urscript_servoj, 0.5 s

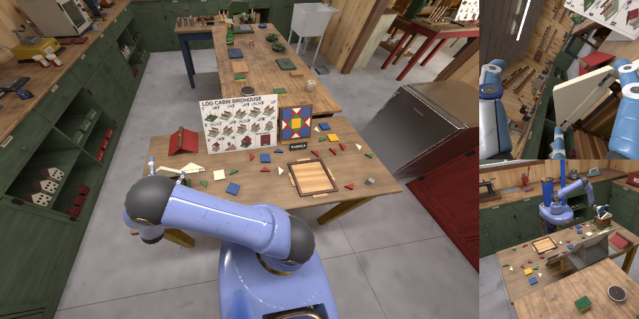R joints -72 57 5 105 -107 90 -18, 414 427 175, 100 2 2, 2 1 -100, 142, tips 0 -91 142, 81 46 140, -80 45 141. Torso joints 596. Base. Head -8 55. Camera 12 142 769, 57 -8 -82, -14 -99 0
servoj([-1.2644, 1.0014, 0.0831, 1.8377, -1.8632, 1.5716, -0.3060])
rq_move(0)
set_thumb([0.000, -0.091, 0.142])
set_index([0.081, 0.046, 0.140])
set_middle([-0.080, 0.045, 0.141])
set_torso([0.596])
set_base([0.000, 0.000, 0.0000])
set_head([-0.1401, 0.9606])

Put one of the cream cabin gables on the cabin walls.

servoj([-1.2672, 1.0552, 0.0775, 1.8105, -1.8739, 1.5715, -0.2793])
set_index([0.051, 0.041, 0.150])
set_middle([-0.052, 0.041, 0.150])
set_base([0.000, 0.000, 0.0002])
set_head([-0.1412, 0.9597])
